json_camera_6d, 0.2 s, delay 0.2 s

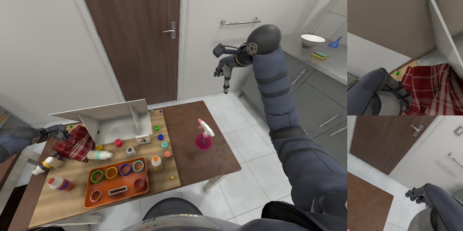R 201 -143 536, 0 64 77, -9 -77 63, 96, tips 15 -12 123, 21 106 124, 4 106 125, -13 107 122, -28 104 102. L -582 126 692, 0 64 77, 38 71 -59, 0, tips 14 -46 123, 22 -52 126, 4 -50 125, -13 -51 122, -27 -53 109. Base. Camera 701, 0 -64 -77
{"right": {"position": [0.201, -0.143, 0.536], "rotation": [-0.996, 0.070, -0.057, -0.090, -0.767, 0.635], "gripper": 0.096, "thumb": [0.015, -0.012, 0.123], "index": [0.021, 0.106, 0.124], "middle": [0.004, 0.106, 0.125], "ring": [-0.013, 0.107, 0.122], "little": [-0.028, 0.104, 0.102]}, "left": {"position": [-0.582, 0.126, 0.692], "rotation": [0.923, -0.296, 0.244, 0.384, 0.708, -0.593], "gripper": 0.000, "thumb": [0.014, -0.046, 0.123], "index": [0.022, -0.052, 0.126], "middle": [0.004, -0.050, 0.125], "ring": [-0.013, -0.051, 0.122], "little": [-0.027, -0.053, 0.109]}, "base": [0.000, 0.000, 0.000]}

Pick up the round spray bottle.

{"right": {"position": [0.201, -0.143, 0.536], "rotation": [-0.996, 0.069, -0.057, -0.090, -0.768, 0.635], "gripper": 0.096, "thumb": [0.015, -0.012, 0.123], "index": [0.021, 0.106, 0.124], "middle": [0.004, 0.106, 0.125], "ring": [-0.013, 0.107, 0.122], "little": [-0.028, 0.104, 0.102]}, "left": {"position": [-0.560, 0.133, 0.686], "rotation": [0.837, -0.418, 0.352, 0.546, 0.644, -0.535], "gripper": 0.004, "thumb": [0.015, -0.039, 0.124], "index": [0.021, -0.057, 0.126], "middle": [0.004, -0.055, 0.125], "ring": [-0.012, -0.055, 0.122], "little": [-0.027, -0.058, 0.109]}, "base": [0.000, 0.000, 0.000]}
